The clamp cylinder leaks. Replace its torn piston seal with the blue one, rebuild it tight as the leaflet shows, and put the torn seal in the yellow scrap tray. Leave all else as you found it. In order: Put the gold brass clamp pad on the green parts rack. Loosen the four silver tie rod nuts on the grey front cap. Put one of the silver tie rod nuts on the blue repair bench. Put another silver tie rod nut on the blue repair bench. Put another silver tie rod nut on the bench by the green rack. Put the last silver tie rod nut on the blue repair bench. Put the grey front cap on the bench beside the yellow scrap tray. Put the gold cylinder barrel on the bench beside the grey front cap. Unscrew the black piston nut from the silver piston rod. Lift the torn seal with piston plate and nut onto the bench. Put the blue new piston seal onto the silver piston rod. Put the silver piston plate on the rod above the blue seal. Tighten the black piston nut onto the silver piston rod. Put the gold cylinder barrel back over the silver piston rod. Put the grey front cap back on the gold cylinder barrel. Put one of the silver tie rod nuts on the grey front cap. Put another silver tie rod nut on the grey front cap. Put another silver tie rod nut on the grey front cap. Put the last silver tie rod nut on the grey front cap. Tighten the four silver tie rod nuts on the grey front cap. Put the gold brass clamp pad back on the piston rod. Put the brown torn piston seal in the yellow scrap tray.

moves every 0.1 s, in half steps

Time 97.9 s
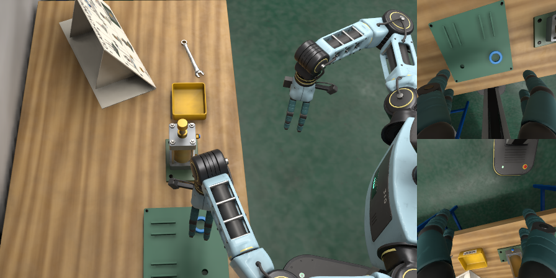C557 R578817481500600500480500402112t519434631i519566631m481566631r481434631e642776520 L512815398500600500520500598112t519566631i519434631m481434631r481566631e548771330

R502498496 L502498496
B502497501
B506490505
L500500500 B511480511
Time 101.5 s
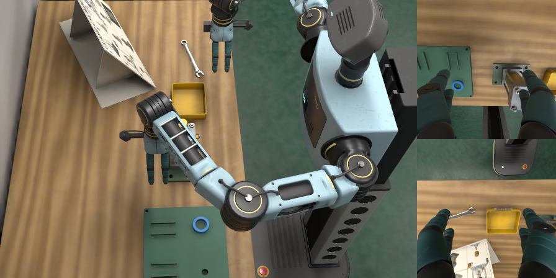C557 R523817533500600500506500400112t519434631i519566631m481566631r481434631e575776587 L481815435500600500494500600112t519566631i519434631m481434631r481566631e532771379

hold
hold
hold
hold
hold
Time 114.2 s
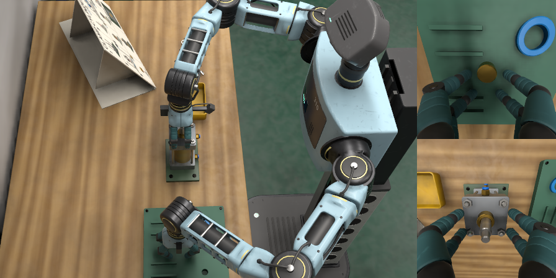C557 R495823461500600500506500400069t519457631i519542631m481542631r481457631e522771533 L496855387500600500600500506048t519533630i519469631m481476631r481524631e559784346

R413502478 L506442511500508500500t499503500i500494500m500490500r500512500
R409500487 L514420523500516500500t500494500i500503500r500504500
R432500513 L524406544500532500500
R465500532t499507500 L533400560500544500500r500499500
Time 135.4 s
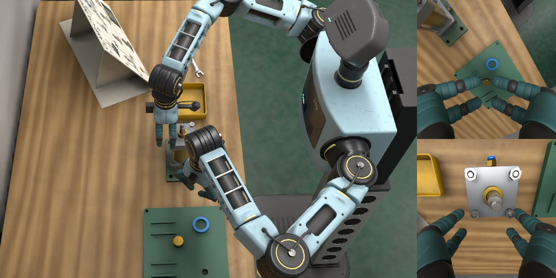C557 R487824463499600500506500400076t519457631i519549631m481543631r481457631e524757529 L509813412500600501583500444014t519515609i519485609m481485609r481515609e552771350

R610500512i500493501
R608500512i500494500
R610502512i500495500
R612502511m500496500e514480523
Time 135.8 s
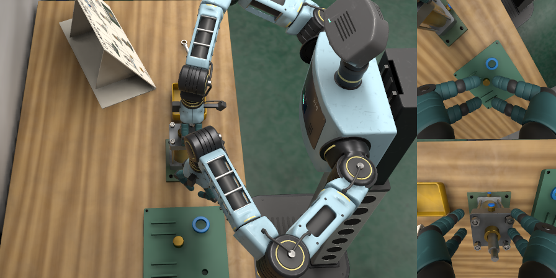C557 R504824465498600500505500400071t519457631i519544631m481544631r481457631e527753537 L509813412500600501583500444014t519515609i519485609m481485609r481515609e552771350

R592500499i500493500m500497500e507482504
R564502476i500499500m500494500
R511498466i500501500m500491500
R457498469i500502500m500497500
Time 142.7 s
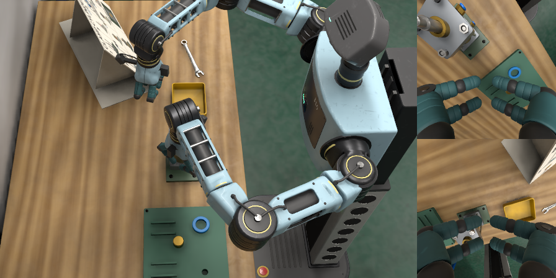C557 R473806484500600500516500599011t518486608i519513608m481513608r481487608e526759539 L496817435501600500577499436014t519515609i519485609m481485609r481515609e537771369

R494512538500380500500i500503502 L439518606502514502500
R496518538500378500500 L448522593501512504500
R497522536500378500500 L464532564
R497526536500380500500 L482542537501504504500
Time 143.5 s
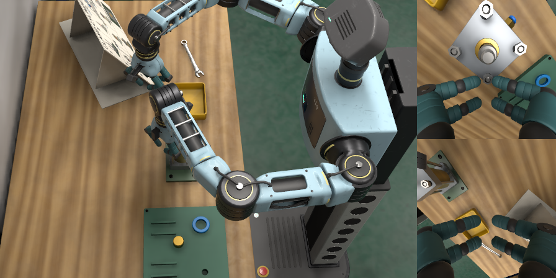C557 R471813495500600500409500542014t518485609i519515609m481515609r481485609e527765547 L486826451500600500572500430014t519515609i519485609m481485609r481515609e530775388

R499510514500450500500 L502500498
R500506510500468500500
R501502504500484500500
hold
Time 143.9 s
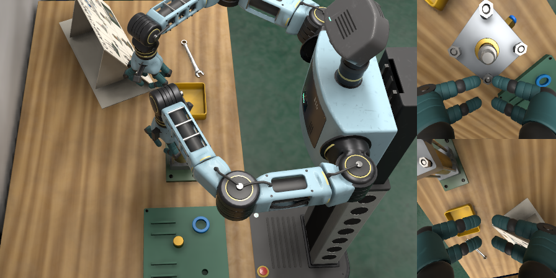C557 R471814497500600500403500524014t518485609i519515609m481515609r481485609e528765548 L486827451500600500572500430014t519515609i519485609m481485609r481515609e530775388

R502500498500498500500
hold
hold
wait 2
R505498497 L503498496
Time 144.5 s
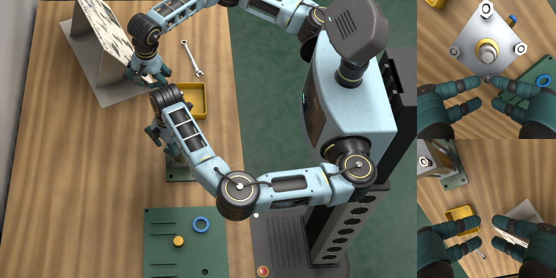C557 R471815497500600500403500523014t518485609i519515609m481515609r481485609e528765548 L486826451500600500572500430014t519515609i519485609m481485609r481515609e530775388

R505496497 L503498495
R505496497
hold
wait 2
Lt500495500i500505500m500505500r500495500
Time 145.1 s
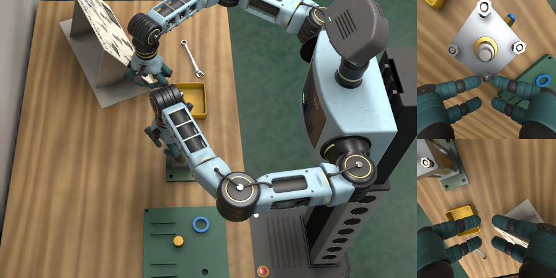C557 R471814497500600500403500523014t518485609i519515609m481515609r481485609e528765548 L486826451500600500572500430014t519515609i519485609m481485609r481515609e530775387

L504500499500498500500
L504500499500500500500t500495500i500505500m500505500r500495500
Lt500500499i500501500m500505500r500495500
Lm500505500r500495500
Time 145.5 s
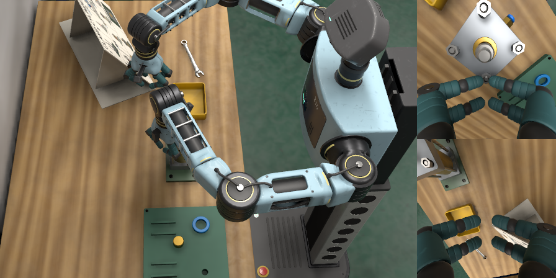C557 R471814497500600500403500523014t518485609i519515609m481515609r481485609e528765548 L487826451500600500572500430006t519511610i519488610m481491609r481509609e530775387

Li500500499m500505499r500495499
Lt500496498i500505497m500503497r500497497
hold
hold
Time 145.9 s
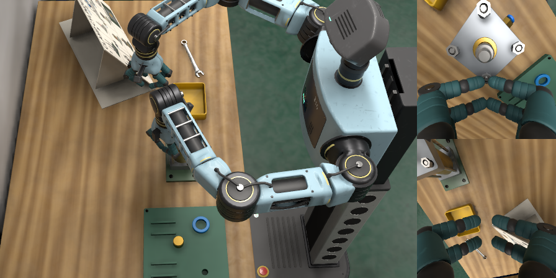C557 R471814497500600500403500523014t518485609i519515609m481515609r481485609e528765548 L487826451500600500572500430003t519510608i519490608m481494608r481507608e530775387

L502500498500496500500m500503498r500498498
L503500496500476500500t500497499i500504498m500503498r500497498
L507500495500450500500i500505498
L512502492500420500500t500496498i500505497m500504497r500496497
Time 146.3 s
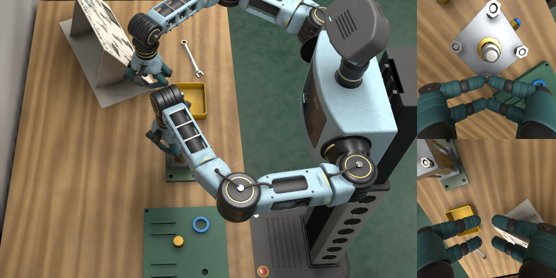C557 R471814497500600500403500523014t518485609i519515609m481515609r481485609e528765548 L487826450500600501582500443003t519510609i519490609m481494608r481506608e530775387

L516502493500396500500
L520502494500380500500t500495497i500507496m500506496r500495496
L523500497500378500500
L519498498500402500500i500508495m500506496r500494496
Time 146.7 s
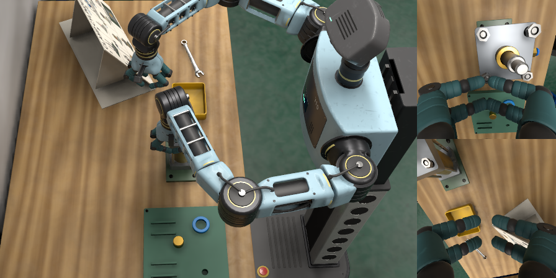C557 R471814497500600500403500523014t518485609i519515609m481515609r481485609e528765548 L490826450500600501600500507003t519509609i519490609m481495608r481506607e531775384

L515498499498432500500t500494496i500509494m500507495r500493495
L510496500498458500500
L508494500500470500500t500493495i500510493m500508494r500492494
hold
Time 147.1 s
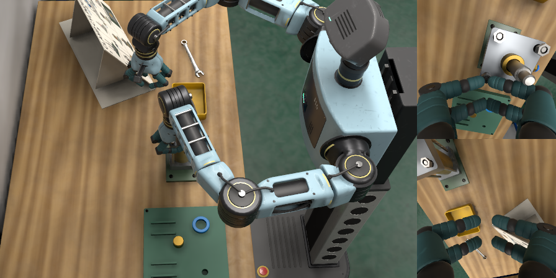C557 R471814497500600500403500523014t518485609i519515609m481515609r481485609e528765548 L491826450500600500594500533003t519509609i519490609m481495608r481506607e531775384

L504494499
L502496498500498500500
hold
Li500511492r500492494
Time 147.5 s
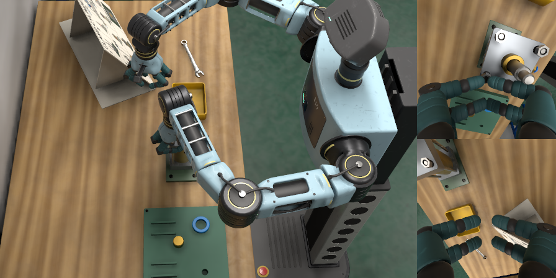C557 R471814497500600500403500523014t518485609i519515609m481515609r481485609e528765548 L492825450500600500594500535003t519509608i519490609m481495607r481506607e531775384

hold
hold
L502490498t500494497i500510492m500507495r500493495
L500482498t500495497m500506495
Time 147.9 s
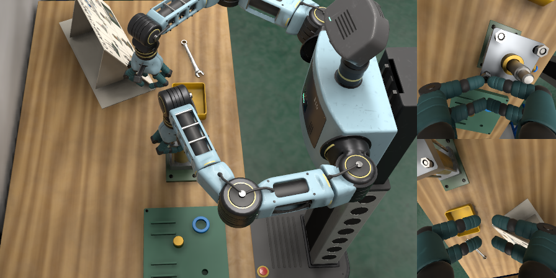C557 R471814497500600500403500523014t518485609i519515609m481515609r481485609e528765548 L492825450500600500594500535003t519509609i519490610m481495608r481506607e531775384

L492482488i500509493m500506496r500494496
R505500497 L480492478t500496497m500505496
R513502488 L460520457i500508494r500495497
R522504474 L445552442t500496498
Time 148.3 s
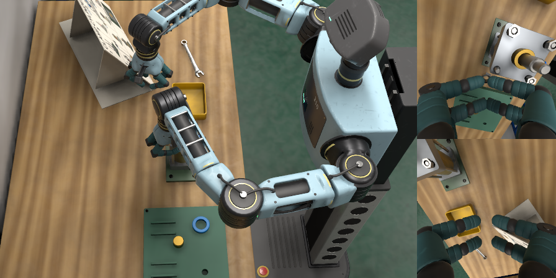C557 R472815496500600500403500523014t518485609i519515609m481515609r481485609e528765548 L487825445500600500594500535003t519509609i519490610m481495608r481506608e531774383

R538508455 L441582437m500505497
R552512437 L447600440
R565514421 L461614453
R573518415 L470620465
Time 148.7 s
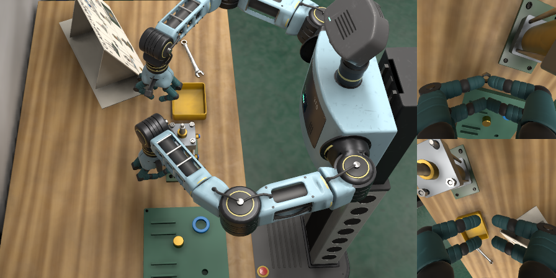C557 R480817485500600500403500523014t518485609i519515609m481515609r481485609e527766547 L478842436501600501594499535003t519509609i519490609m481495608r481506608e532781381

R573520415 L479616475r500495497
R564524425 L484604480
R546534446 L489586485
R526542471 L495570493
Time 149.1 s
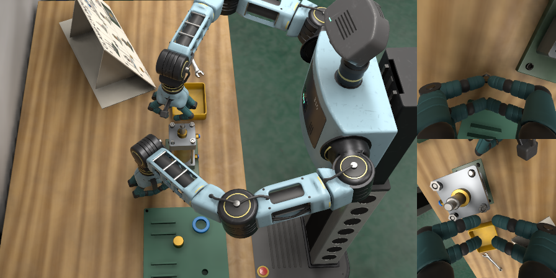C557 R489821474500600501403500523014t518485609i519515609m481515609r481485609e525767542 L475858433501600500594499535003t519509609i519490609m481495608r481506608e532789384

R511540488 L498548498
R504528499 L502530500
L502514500
hold
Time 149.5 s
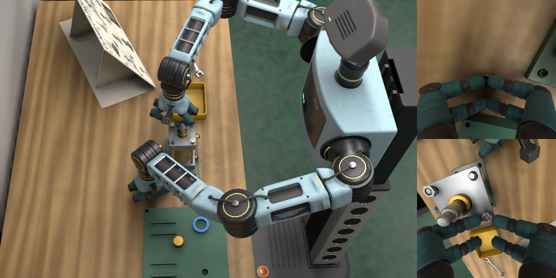C557 R490826473500600500403500523014t518485609i519515609m481515609r481485609e524769541 L474864433500600500594500535003t519509609i519490609m481495608r481506608e533792385

hold
hold
R500500500
L502500500
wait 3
L502498500
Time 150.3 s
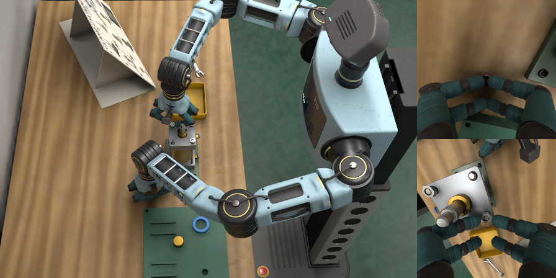C557 R490826473500600500403500523014t518485609i519515609m481515609r481485609e524770541 L474864433500600501594500535003t519509609i519490609m481495608r481506608e533792385

hold
hold
Li500507495m500504497r500496497
Rt500501500i500499500m500499500r500501500 Lt500496497i500506495m500503497r500497497
Rt500505500i500495500m500495500r500505500 L504500499t500498499i500503498m500501499r500499499
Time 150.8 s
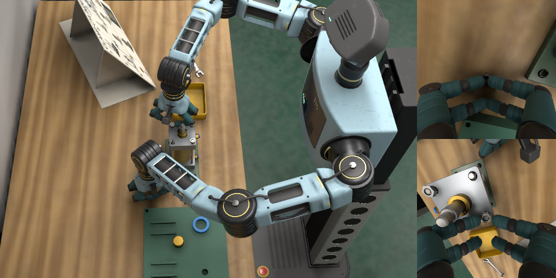C557 R490826473500600500403500523013t518486609i519514609m481515609r481486609e524770541 L474864433500600500594500535003t519509609i519490609m481494608r481506608e533792385

L504502499t500501500i500499500m500498500r500502500
Rt500505500i500495500m500495500r500505500 Lt500503500i500497500m500496500r500504500
Rt500499500i500501500m500495500r500505500 Lt500505500i500495500m500494500r500506500
Rt500499500i500501500m500495500r500505500 L502492498t500507500i500493500m500492500r500507500
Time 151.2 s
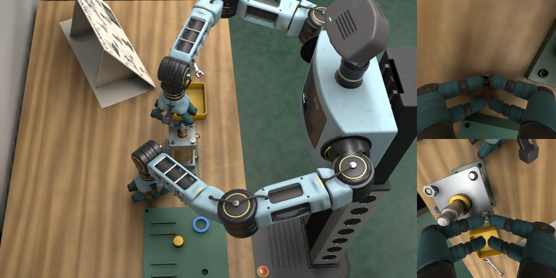C557 R490826473500600500403500523006t518489609i519511609m481508609r481492609e524769541 L475864433500600501594500535010t519513609i519487609m481490608r481511608e533792385

Rm500495500r500505500 L502474498t500504500i500494500r500506501
Rt500503499i500496498m500498498r500502498 L500448498500506500500t500501500i500499500
Ri500495498m500498497r500502497 L499424496500514500500m500498501
Rt500503499i500495498 L494400489500530500500i500502500
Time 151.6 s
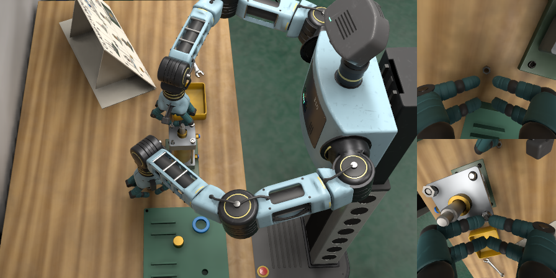C557 R490826473500600500403500523004t518490608i519510608m481507609r481494609e524769541 L474858432500600501595500532015t519515609i519484609m481485609r481515609e532789383

Rt500503498i500495497m500497497r500503497 L490384482500548500500m500500501r500499500
R502502500500486500500 L486380477500560500500
R498502502500462500500t500504497i500494496m500496497r500504497 L486384479498562498500m500501500
R494502501500432500500i500493496 L488398481498556498500
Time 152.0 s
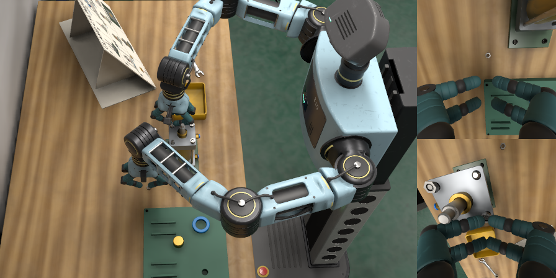C557 R490826473500600500401500512004t518490608i519510608m481506608r481494608e524770541 L472836429500600501600500498014t519515609i519485609m481485609r481515609e532780380

R490500500500402500500t500504498m500495497r500505497 L489414483498546498500
R484500497500382500500 L493438486500534500500r500501500
R483500492502374500500t500505497i500492495m500494496r500506496 L496458491500524500500
R486500491502390502500 L499474496
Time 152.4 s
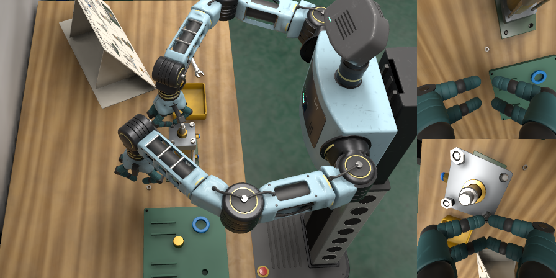C557 R487826472500600500414500448003t519491608i519510608m481506608r481494608e524771540 L470826427500600501598500478014t519515609i519485609m481485609r481515609e532775380

R489498492502418502500t500506496i500490494m500493495r500507495
R495496495500448500500
R496494497500466500500t500507496i500489493m500492494r500508494
R500494498500478500500
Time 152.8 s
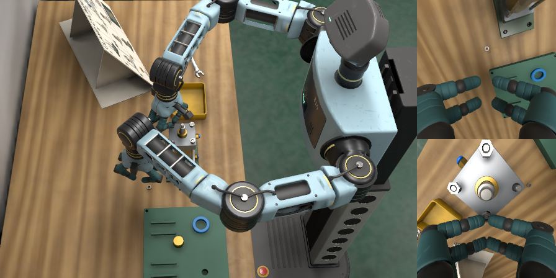C557 R485826471500600500436500423003t519491609i519510609m481506607r481495607e523771538 L470825427500600501597500477014t519515609i519485609m481485609r481515609e532774381

R500494498t500507495i500489491 L504498499
hold
hold
hold
R504488501
